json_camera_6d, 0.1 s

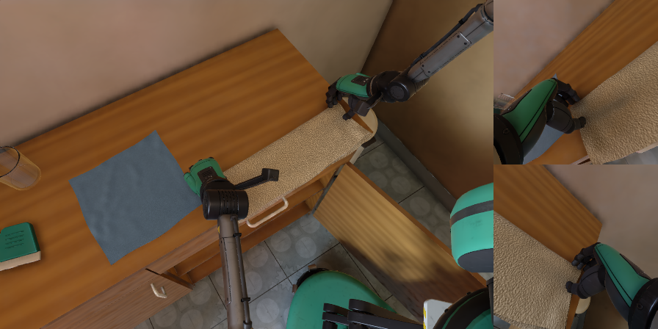R 247 -147 832, -1 43 90, -60 -73 34, 36, tips 15 21 124, 21 72 125, 4 72 125, -13 73 121, -27 75 109. L -76 49 738, -2 38 93, 47 82 -32, 36, tips 15 -22 125, 21 -72 125, 4 -72 125, -12 -73 121, -28 -75 109. Camera 1518, -1 -44 -90
{"right": {"position": [0.247, -0.147, 0.832], "rotation": [-0.800, 0.536, -0.268, -0.599, -0.725, 0.338], "gripper": 0.036, "thumb": [0.015, 0.021, 0.124], "index": [0.021, 0.072, 0.125], "middle": [0.004, 0.072, 0.125], "ring": [-0.013, 0.073, 0.121], "little": [-0.027, 0.075, 0.109]}, "left": {"position": [-0.076, 0.049, 0.738], "rotation": [0.882, -0.427, 0.197, 0.470, 0.821, -0.325], "gripper": 0.036, "thumb": [0.015, -0.022, 0.125], "index": [0.021, -0.072, 0.125], "middle": [0.004, -0.072, 0.125], "ring": [-0.012, -0.073, 0.121], "little": [-0.028, -0.075, 0.109]}}

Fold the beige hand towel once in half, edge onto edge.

{"right": {"position": [0.247, -0.145, 0.839], "rotation": [-0.800, 0.538, -0.265, -0.600, -0.720, 0.350], "gripper": 0.036, "thumb": [0.015, 0.022, 0.124], "index": [0.021, 0.072, 0.125], "middle": [0.004, 0.072, 0.125], "ring": [-0.013, 0.073, 0.121], "little": [-0.027, 0.075, 0.109]}, "left": {"position": [-0.076, 0.052, 0.745], "rotation": [0.882, -0.427, 0.198, 0.470, 0.821, -0.325], "gripper": 0.036, "thumb": [0.014, -0.022, 0.124], "index": [0.021, -0.072, 0.125], "middle": [0.004, -0.072, 0.125], "ring": [-0.012, -0.073, 0.121], "little": [-0.028, -0.075, 0.109]}}
